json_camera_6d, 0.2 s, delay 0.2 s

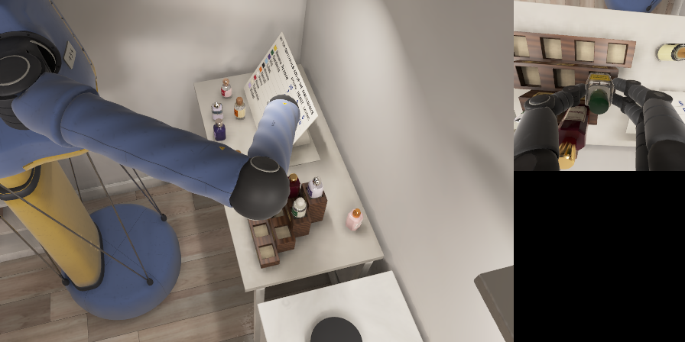R 46 36 1578, -3 56 83, -26 -81 53, 39, tips 0 -32 177, 15 30 178, -15 29 178. Base. Camera 1456, 1 -55 -83
{"arm": {"position": [0.046, 0.036, 1.578], "rotation": [-0.966, 0.200, -0.163, -0.257, -0.807, 0.532], "gripper": 0.039, "thumb": [0.000, -0.032, 0.177], "index": [0.015, 0.030, 0.178], "middle": [-0.015, 0.029, 0.178]}, "base": [0.000, 0.000, 0.000]}

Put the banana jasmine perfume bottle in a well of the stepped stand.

{"arm": {"position": [0.046, 0.039, 1.582], "rotation": [-0.966, 0.201, -0.163, -0.257, -0.807, 0.532], "gripper": 0.024, "thumb": [0.000, -0.021, 0.174], "index": [0.015, 0.023, 0.176], "middle": [-0.015, 0.021, 0.175]}, "base": [0.000, 0.000, 0.000]}
